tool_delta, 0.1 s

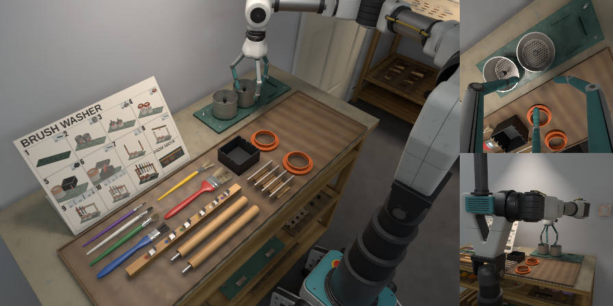R 91 726 1029, -1 100 1, 96 1 -29, 87, tips 0 -50 200, 43 25 200, -43 25 200. Base. Camera 851, 1 72 70, 100 -2 0

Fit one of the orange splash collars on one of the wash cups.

R455526505499499500501t500500500i500500500m499500500
